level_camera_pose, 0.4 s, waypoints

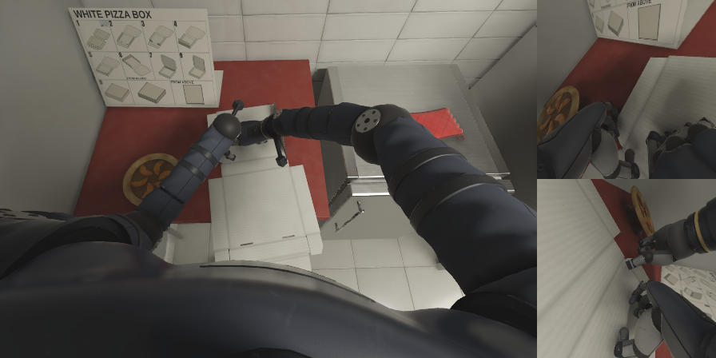R -64 713 460, -4 91 41, -99 1 -11, 26, tips 15 18 106, 17 75 105, 6 44 74, -10 40 66, -22 39 59. L -159 709 400, 19 98 -7, 92 -20 -32, 30, tips 15 -17 107, 16 -79 108, 6 -44 74, -10 -40 66, -22 -39 59. Base. Head 11 66. Camera 1573, 0 91 41, 100 0 0
R484678365496591541401501489026t500500500i500500500m500500500r500500500l500500500 L460677350519598493592480468030t500500500i500500500m500500500r500500500l500500500 B500500500 E500500

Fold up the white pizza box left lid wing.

R484682365496591541401501489033t504497502i498508506 L462674350531594484583466457015t500500499i501508496r500500501 B500500501
